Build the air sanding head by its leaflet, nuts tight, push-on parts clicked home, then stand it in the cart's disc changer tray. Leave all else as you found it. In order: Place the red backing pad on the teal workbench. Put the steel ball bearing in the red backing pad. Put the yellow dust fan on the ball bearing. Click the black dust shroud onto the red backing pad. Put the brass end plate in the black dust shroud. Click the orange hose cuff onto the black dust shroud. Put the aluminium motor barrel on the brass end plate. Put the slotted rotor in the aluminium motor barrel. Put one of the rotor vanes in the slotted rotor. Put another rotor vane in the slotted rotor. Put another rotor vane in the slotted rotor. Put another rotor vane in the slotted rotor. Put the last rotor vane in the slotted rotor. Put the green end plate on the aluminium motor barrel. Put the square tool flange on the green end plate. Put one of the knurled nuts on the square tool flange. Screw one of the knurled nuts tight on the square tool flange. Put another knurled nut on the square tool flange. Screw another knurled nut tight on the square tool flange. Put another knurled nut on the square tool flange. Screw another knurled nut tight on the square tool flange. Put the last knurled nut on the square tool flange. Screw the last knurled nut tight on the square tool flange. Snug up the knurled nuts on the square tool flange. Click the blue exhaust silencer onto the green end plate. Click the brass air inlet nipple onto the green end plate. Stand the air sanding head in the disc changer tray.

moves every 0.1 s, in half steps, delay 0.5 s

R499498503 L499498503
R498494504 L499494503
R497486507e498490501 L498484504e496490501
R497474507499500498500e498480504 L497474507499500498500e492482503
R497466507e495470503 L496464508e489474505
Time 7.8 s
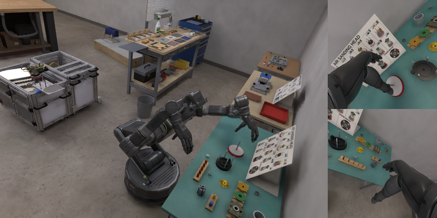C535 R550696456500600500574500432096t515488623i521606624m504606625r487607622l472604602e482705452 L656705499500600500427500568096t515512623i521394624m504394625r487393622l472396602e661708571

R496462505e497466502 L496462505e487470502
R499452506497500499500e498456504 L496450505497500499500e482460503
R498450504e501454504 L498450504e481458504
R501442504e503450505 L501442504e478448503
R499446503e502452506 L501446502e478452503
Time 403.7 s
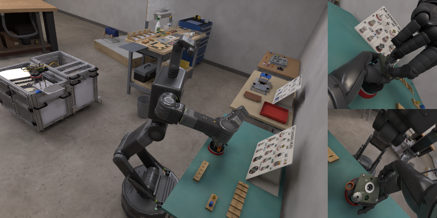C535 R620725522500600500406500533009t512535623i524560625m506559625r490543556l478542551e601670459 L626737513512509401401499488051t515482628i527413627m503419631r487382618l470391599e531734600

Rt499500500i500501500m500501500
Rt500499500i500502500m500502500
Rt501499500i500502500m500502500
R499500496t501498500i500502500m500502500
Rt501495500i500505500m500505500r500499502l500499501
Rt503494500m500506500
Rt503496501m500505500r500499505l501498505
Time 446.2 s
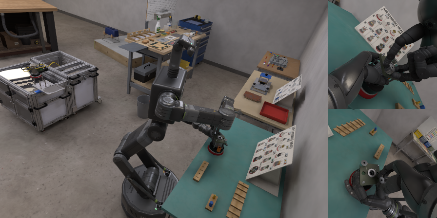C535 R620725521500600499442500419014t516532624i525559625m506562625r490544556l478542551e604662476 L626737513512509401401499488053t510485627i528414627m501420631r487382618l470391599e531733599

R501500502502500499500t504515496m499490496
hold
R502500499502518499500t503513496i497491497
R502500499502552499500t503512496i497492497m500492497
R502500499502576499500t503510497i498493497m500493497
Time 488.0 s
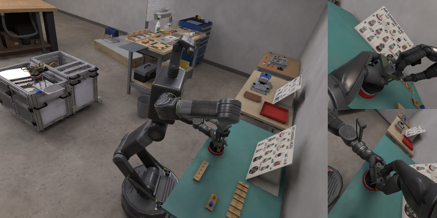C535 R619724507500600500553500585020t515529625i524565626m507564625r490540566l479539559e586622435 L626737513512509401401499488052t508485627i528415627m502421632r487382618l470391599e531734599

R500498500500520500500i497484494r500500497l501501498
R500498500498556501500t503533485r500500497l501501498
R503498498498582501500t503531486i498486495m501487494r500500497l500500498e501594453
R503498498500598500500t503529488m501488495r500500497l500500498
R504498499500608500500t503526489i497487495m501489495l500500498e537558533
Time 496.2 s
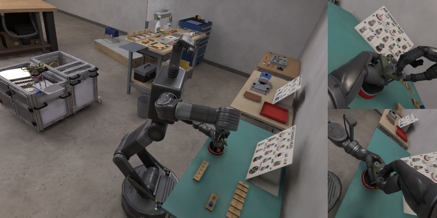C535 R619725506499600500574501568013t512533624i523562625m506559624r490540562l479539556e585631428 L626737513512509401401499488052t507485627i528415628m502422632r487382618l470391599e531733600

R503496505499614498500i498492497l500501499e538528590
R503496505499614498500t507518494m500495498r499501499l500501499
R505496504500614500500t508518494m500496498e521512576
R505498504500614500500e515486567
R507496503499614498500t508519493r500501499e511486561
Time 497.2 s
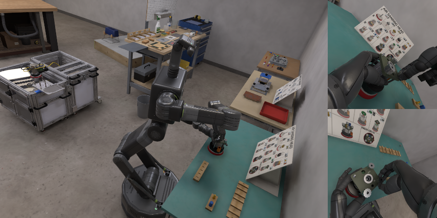C535 R618725507499600501530501405013t512533624i524562625m506559624r490542557l478541551e603648460 L626737513512509401401499488052t507485627i528415628m502421632r487382618l470391599e531733600

R504496495499614498500t508522492
R501498494502616499500
R501498494502614499500t508520493i497487496
R501498494500614500500
R499498496500588500500t507519493i497488496m500495497
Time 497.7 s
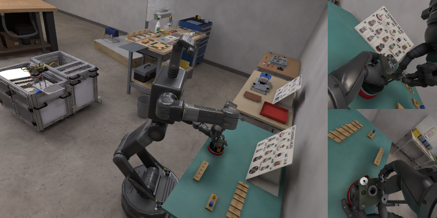C535 R619725508499600500434500425012t513534623i524563625m506560624r490543556l478541551e603652464 L626737513512509401401499488052t507485627i528415628m502421632r487382618l470391599e531733599

R498498494500546500500t506518493i498488496m500496498
R498498497t505517494
Rt505518493
Rt505519493m500495498
Rt502510497i499494498m500498499
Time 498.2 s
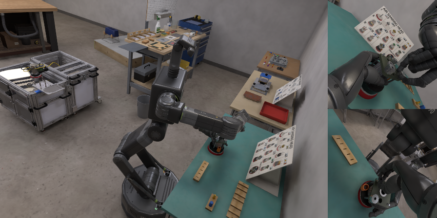C535 R619725507500600500402500519012t515534624i524563625m506559624r490543556l478541551e600657449 L626737513512509401401499488052t507485627i528415628m502422632r487382618l470391599e531734599

Rt501500500i499500500m499500500
Rt500499500i500501500m500501500
Rt501499500i500502500m500502500
Rt501499500i500502500m501503500
Rt501498500i500503500m500503500
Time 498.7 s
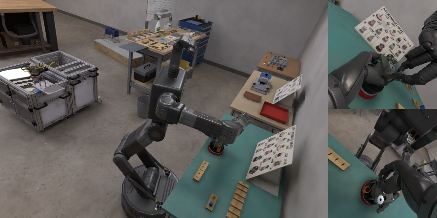C535 R619725507500600500407500538013t515533624i523564625m506559624r490543556l478541551e598657444 L626737513512509401401499488052t507486627i529415628m502422632r487382618l470391599e531734599

Rt501497500i500502500m500503500
Ri500499500m500503500
Ri500499500r500500501
Rt499498500m500502500r500497503l501498503
R497498499500476500500m500502501r500498506l500498505
R497498499500432500500r500499504
R498498501500400500500i500501500r500500503
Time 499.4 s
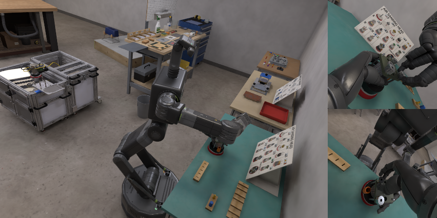C535 R619725507500600500407500538022t516529624i523568625m506564624r490543556l478541551e598657444 L626737513512509401401499488052t507486627i529415628m502422632r487382618l470391599e531734599

R499498503500390500500r500500502l501500502
R498498501500386500500m501500500r500500502
R497498502500386500500r500500502l501500502
R497498499499388498500r500500502l500500502e507468541
R497498499499386498500r500500503l500500502
R498498501497388499500r500500502
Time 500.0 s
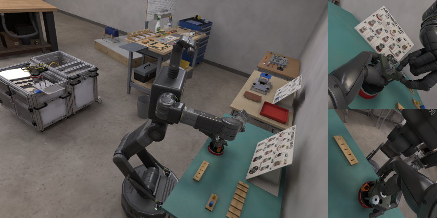C535 R619725507500600500400500497025t515527624i523567625m506567625r490541561l478539556e601657452 L626737513512509401401499488052t507486627i529415628m502422632r487382618l470391599e531734599

R497500499498390501500 Li497520500
R499498498500390500500
R499498498500390500500 Lm501511498
R497498499500388500500
R496498498500388500500
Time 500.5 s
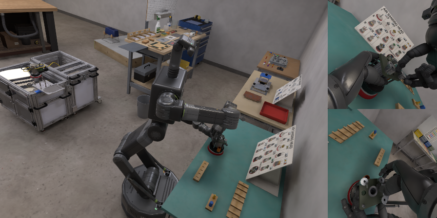C535 R619725507500600501452501412025t515527624i523567625m507567625r490540565l478539559e603650464 L626737513512509401401499488048t507483627i529415628m502424632r487382618l470391599e531733600

R498498497500388500500e480486429
R499498498500388500500e473516397
R499500498502388499500
R499500498502390499500
R501498497502388499500
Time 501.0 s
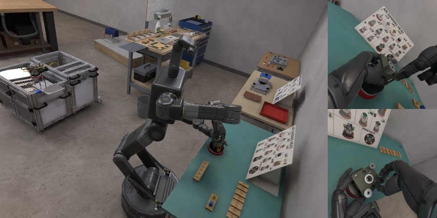C535 R619725507500600500550500413026t515527624i523567625m507567625r490540566l478539559e602641460 L626737513512509401401499488051t507484627i529414628m502423632r487382618l470391599e531733599

R501498497501388502500
R499498498501392502500i501500500
R502498499503400501500 Lt501472497
R503498498503414501500
R507496500502450499500e502446538
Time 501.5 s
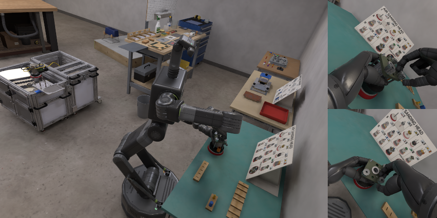C535 R618725507500600499600500499026t515527624i523567625m507567625r490540566l478539559e594639438 L626737513512509401401499488052t507486627i529415628m502422632r487382618l470391599e531733599

hold
hold
hold
Rt500502500i500497500m500497500
R500498500t500504500i500496500m500495500
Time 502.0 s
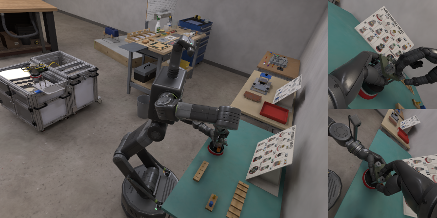C535 R618725506500600499559501580025t515527624i524567625m507567625r490540566l478539559e585625432 L626737513512509401401499487050t507485627i528415628m502424632r487382618l470391599e531733599

Ri500496500m500495500
Rt500504500i500495500m500495500
Rt500503500
Rt501507498i499497499m499496498
Rt502520493i498491496m499490495r500500497l501500498
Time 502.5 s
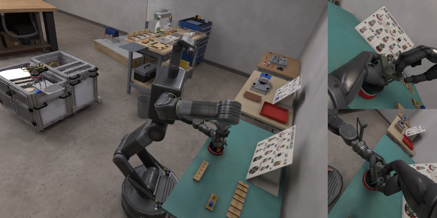C535 R619725506500600500554500584025t515527624i524566625m507566625r490540566l478539559e586622434 L626737513512509401401499488053t507486627i528414628m502422632r487382618l470391599e531733599

Rt503531486i497485494m499485492
R498498501500506500500t503528488i498486495m499487494r500500497l501500497
R498498501501538502500i498485495m499486494r500500497e494554456
R500498500501570502500r500500497l500500498e496584449
R501498497500592500500t503524491i497488496m500489495r500500497l500500498
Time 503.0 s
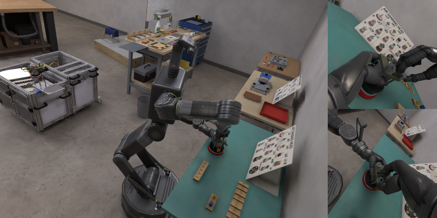C535 R619725507500600500554500584016t515531624i524562625m506561625r490540566l478539559e586622434 L626737513512509401401499488053t507487627i528414628m502422632r487382618l470391599e531733599

R500498500499604498500m500488495r500500497l500501498e530568516
R501498502499612498500t503521492i497489496m500490495l500501498
R503498501499612498500t503519493i498489496m500491496r500501497l500501498
R503496501500612500500t503517494i498491497m500492496l500501498e553532587
R503498501500612500500m500493497l500501498
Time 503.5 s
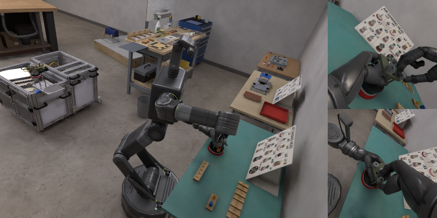C535 R618725506499600500579501562012t514533623i525561625m505560625r490540561l479539555e585632427 L626737513512509401401499488053t507487627i528414628m502422632r487382618l470391599e531733599

R503498501498612501500t503517494i498492497r499501499e538524590
R503498501498610501500l500501499e529520580
R503498501498610501500t503519494m500492497r499502499e522502577
R502498499498614501500t504521493i499491497e516482572
R503498501498612501500t504522492m500491496e510486556
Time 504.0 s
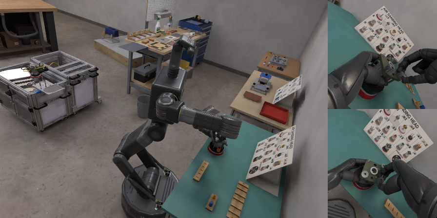C535 R618725507500600501594501466014t514532624i524561625m506560625r491541557l478541552e595646439 L626737513512509401401499488053t507487627i528414628m502422632r487382618l470391599e531734599

R504496499498612501500
R503498498500614500500t505521493i498491497e504526517
R502498496500612500500t506520493e502512506
R503496498500612500500e500496500
R503498498502610499500t507519494i498492498
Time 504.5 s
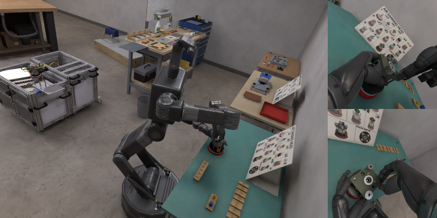C535 R619725507500600501521500402013t513532624i524560625m506560625r490543556l478542551e602649460 L626737513512509401401499488053t507487627i528414628m502422632r487382618l470391599e531734599

R503498498502584499500t504517494m500490496
R502500496503542501500t504515495
Rt505514495
Rt506512496i499496498m499491496
Rt506510497i499497499m499492497
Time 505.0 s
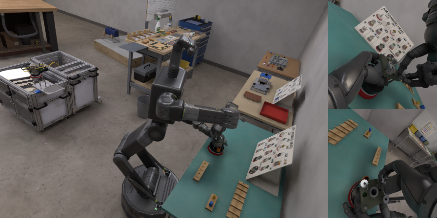C535 R619724507500600499428499430008t513536623i524558624m506560625r490543556l477542551e603651464 L626737513512509401401499488051t506486627i528414628m503424632r487382618l470391599e531733599

R502500499502528499500t507518494i498493497m499489495e498498487
R500500500502568499500t508524490i498489496m500486494
R499500498500596500500t508526489i497488495m500485493
R501500497500606500500i497487495
R501500497500580500500t509526489
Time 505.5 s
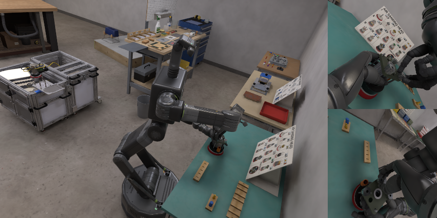C535 R619724507500600499412500453010t511535623i524558625m506561625r489543556l478542551e603653461 L626737513512509401401499487051t506485627i529414628m503423632r487382618l470391599e530733599

R500500500502538499500
R500500500502510499500t511525490
hold
Rt511523491i497488496m500486494
Rt505511497i498494498m500493497
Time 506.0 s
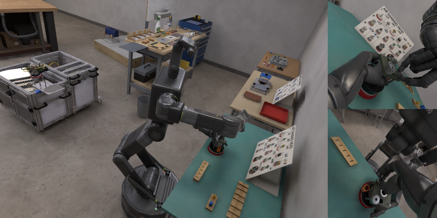C535 R619724506500600499402500519011t510534623i525559625m506561626r489543556l478542551e601654451 L626737513512509401401499488053t506487627i529414628m503422632r487382618l470391599e530734598

Rt499500500i499500500m499500500
Rt499499500i500501500m500501500
Rt500499500i500501500m500501500
Rt501498500i500502500m500502500
Rt501497500i500503500m500503500
Rt503494500i499505499m500505499r500499502l500499501
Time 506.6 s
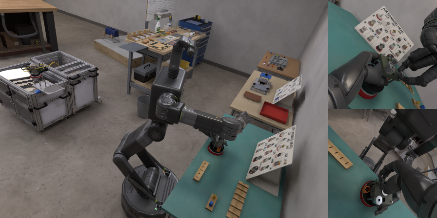C535 R619724506500600500404500528012t510534623i525560625m506562626r489543556l478542551e599654447 L626737513512509401401499488053t506487627i529414628m503422632r487382618l470391599e530734599

Rt504496501i499505500m501503500r500498506l501498505
Rt504497501i499503500m501501500r500499504l500498504
Rr501497504l501498506
R498500501500472500500t502500500i500499500r501498504
R498500501500426500500l501500504
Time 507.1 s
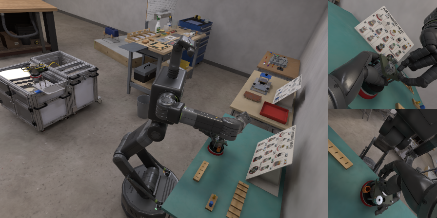C535 R619724506500600500404500528020t510530623i525564625m505565626r489543556l478542551e599654447 L626737513512509401401499488053t506487627i529414628m503422632r487382618l470391599e530734599

R499498503500398500500r500500502l500500502
R499498503499390498500r500500502l500500501e515482567
R500498500499388498500r500501501
R499498498497388499500r500501501
R498498497498386501500e503496522
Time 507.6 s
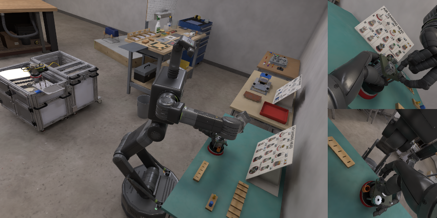C535 R619725506500600500401500513026t514526624i524567625m506567626r491539563l479539558e600654448 L626737513512509401401499488053t506487627i529414628m503422632r487382618l470391599e530734599

R497498499500386500500
R497498499500418500500 Lt502470497
R500498500499460498500
hold
hold
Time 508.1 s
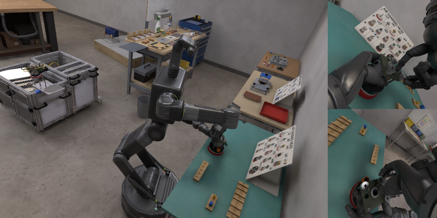C535 R619725507500600500436500423025t516528624i524567625m506567626r491540565l478539560e603651463 L626737513512509401401499488052t506486627i529414628m503423632r487382618l470391599e531733599

Rm500498499
Rt500504500i500496500m500494499
hold
Rt500504500i500495500m500495500
Rt500504500i500495500m500501500
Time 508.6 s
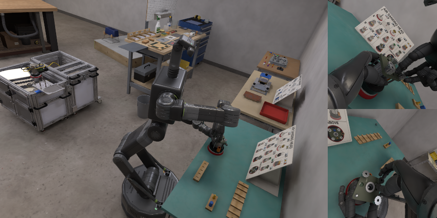C535 R619724507500600500479500402025t515527624i524567625m506567626r491540566l479539560e603649465 L626737513512509401401499487052t506486627i529414628m503423632r487382618l470391599e530734599

Rt500499500i500495500
Rt500507498i499497499m500495498
Rt502519494i498492497m499489496r499500497l500500498
Rt501518494i498493497l501500497
R499498498500528500500t502520493i498491497m499490496r500500497
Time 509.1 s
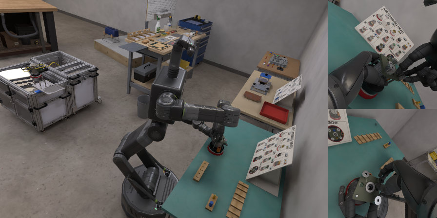C535 R619724507500600500479500402018t515530624i524562625m506563626r491540566l479539560e603649465 L626737513512509401401499488053t506486627i529414628m502422632r487382618l470391599e531733599

R499500498500572500500t502523491i498490496m500488495r500500497l501501497
R499500498501600502500t503524490i498489496m500487495e501510497
R499500498501606502500t505524490r500500497l500500498
R499500498500582500500t508527488i497488495m499484493r500501497l500500498
R497500499500540500500t509525490i497489496m499484493l500500498
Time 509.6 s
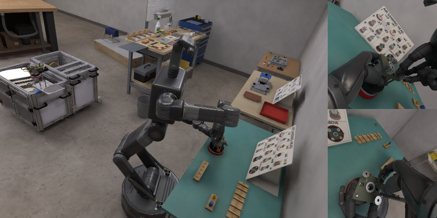C535 R619725507501600500477500403013t515533624i524560625m506562625r490540563l479539557e603649465 L626737513512509401401499488053t506486627i529414628m502422632r487382618l470391599e531733599

Rt510528488i497488495m499483492r500501498l500501498
Rt511531486i497487495m499482491r500501498l500501498
hold
R498500501502526499500t511530487r500501499l500501499
R498500501502566499500t511529487m499483492r499501499l500501499e493506466
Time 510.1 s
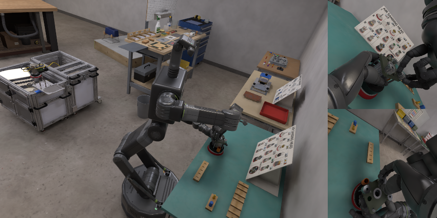C535 R619725507500600499415500447012t511534623i524559624m506563626r490541559l479540554e603652462 L626737513512509401401499488053t506487627i529414628m503422632r487382618l470391599e531733600

R500500500502594499500
R500500500502604499500
R498500501500580500500t506528488i497485495m501483493r500501500l501500500
R497504502501538502500t506530487i495484494m502479492 Lt502466497i497520500
hold
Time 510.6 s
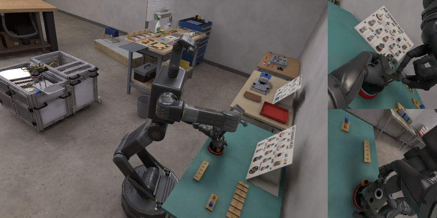C535 R619725507500600499408500460012t511534623i524559625m506562625r491542557l477541551e603653461 L626737513512509401401499488053t506487627i529414628m503422632r487382618l470391599e531733600

R499504506502502499500t504502501i498498500m501493499r500498510l502497509 Lt501465497
Rt505502501m501492499
R499504506t506508499i497496499m501493497r499499506l501499505 Lt501466497
Rt505507499i497497499m501494497r499500502l501501501
Rt505502499i498502499m501498497
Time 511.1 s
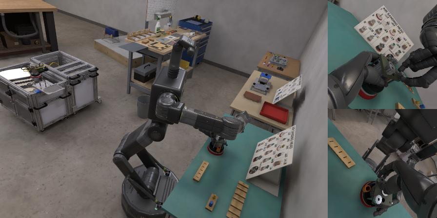C535 R619724506499600500402499521014t510534623i526559625m505566626r491542556l477542551e600654448 L626737513511509401401499488057t505490627i529414628m503421633r487382618l470391599e531733600

Rt504496500i498506500m500501499
Rt504494500i499506500m500501499
Rl501500500
hold
hold
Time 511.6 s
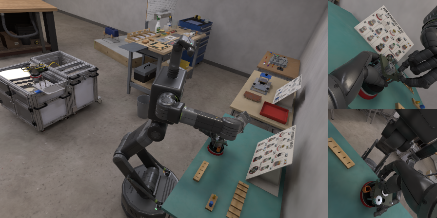C535 R619724506499600500402499522016t511532624i525560626m506566627r490541565l478539559e599655448 L626737513511509401401499488057t505490627i529414628m502421633r487382618l470391599e531734600

hold
R499498498500472500500
R497498499500430500500
R498498504499402498500
R499498503499394498500e513482561
R498498501500390500500
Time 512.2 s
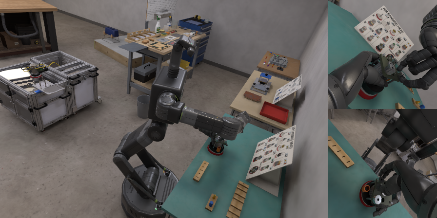C535 R619725507500600500402500522026t515526624i524567626m506567625r490541565l478539559e600655448 L626737513512509401401499488057t505490627i529414628m502421633r487382618l470391599e531734599

R497500499500392500500
R499500498500392500500e503494522
R499500498498394501500
R499500498499392498500
R497500499499394498500e496460498 Lt502465497i497520500
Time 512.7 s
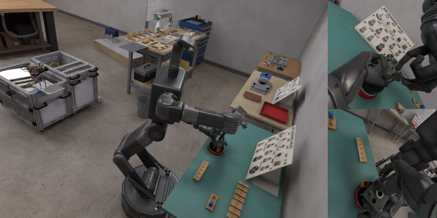C535 R619725507500600500408500461026t516527624i524567626m506567625r490540566l478539559e603653459 L626737513512509401401499488056t505489627i529414628m502422632r487382618l470391599e531734599

R497498499500394500500
R499498498500394500500 Lt501465497
R501498497500394500500
R499498498500394500500e484474445
R498500497500394500500e480504422
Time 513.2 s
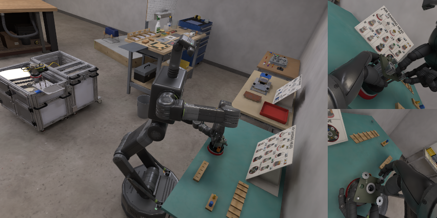C535 R619725507500600500482500402026t515526624i524567626m506567625r490540566l478539559e603649464 L626737513512508401401499488057t504490626i528414628m503421633r487382618l470391599e531733600

R498500497500396500500e472522400
R499498498502420499500
R499498498502464499500
hold
hold
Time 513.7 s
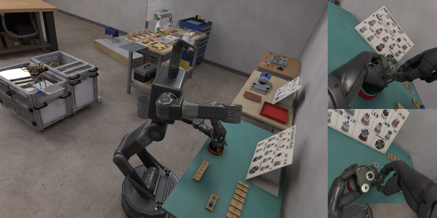C535 R619725507500600500572500431026t515526624i524567626m506567625r490540566l478539559e600639456 L626737513512509401401499488058t504490626i528414628m503421633r487382618l470391599e531734599

hold
hold
R501500497500500500500
hold
hold
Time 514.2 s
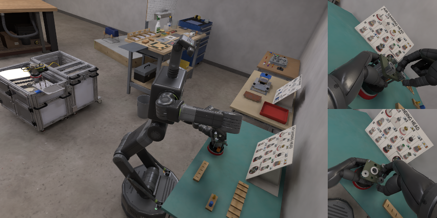C535 R618725507500600500598500479026t515526624i524567626m506567625r490540566l478539559e596641442 L626737513512509401401499488058t504490626i528414628m502421633r487382618l470391599e531733600

Rt500501500i500498500m500499500
Rt500505500i500493500m500495500
Rm500495500
Rt500505500i500493500m500495500
Rt500505500i499495499m500495500
R501500497500526500500t500506500
R501500497500568500500t500507499
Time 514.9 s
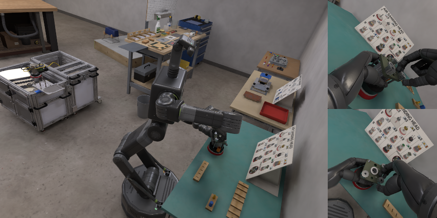C535 R618725507500600500598500479025t515527624i524566626m506566625r490540566l478539559e596641442 L626737513512509401401499488058t504490626i528414628m502421633r487382618l470391599e531733599

R501500497500596500500t502518495i498489497m499491496r500500499l501500499
R502500499500606500500t502508499i499496499m500497499r500500501l501500500
R500500500500606500500t505515496i498493498m500493497r500500499l501500499e520530564
R499500498498606501500t508524493i497490496m500489495r500500497l501501497e516500565
R499500498500578500500i497489496m499488495e509482548
